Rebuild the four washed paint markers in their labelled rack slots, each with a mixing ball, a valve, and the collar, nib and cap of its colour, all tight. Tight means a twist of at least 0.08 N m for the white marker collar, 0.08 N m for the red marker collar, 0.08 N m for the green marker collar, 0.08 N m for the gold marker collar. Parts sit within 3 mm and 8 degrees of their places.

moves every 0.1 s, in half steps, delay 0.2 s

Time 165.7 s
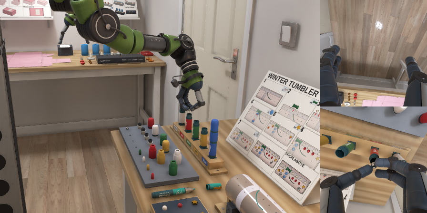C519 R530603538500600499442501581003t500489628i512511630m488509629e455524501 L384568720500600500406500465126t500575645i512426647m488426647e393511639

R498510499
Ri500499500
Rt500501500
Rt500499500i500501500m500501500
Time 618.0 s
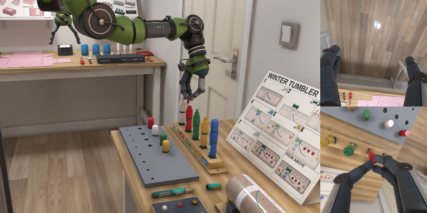C519 R529588535484598510434482573000t500492645i512509647m488504645e453520497 L372568715500600500406500465126t500575645i512426647m488426647e382511635

R499514502
hold
hold
hold
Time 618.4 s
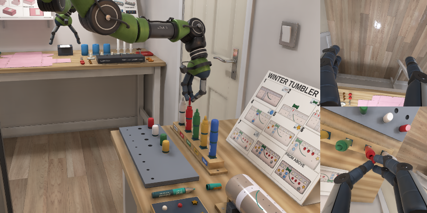C519 R531591539484598510434482573000t500492645i512509647m488504645e456518500 L372568715500600500406500465126t500575645i512426647m488426647e382511635

R499502497
R499504497
R499504497
hold
R499502497
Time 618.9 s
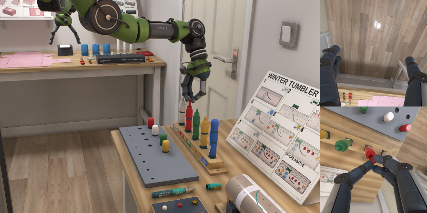C519 R531591539484598510434482573000t500492645i512509647m488504645e456518500 L372568715500600500406500465126t500575645i512426647m488426647e382511635

R499504497
R499506497
R500508496
hold
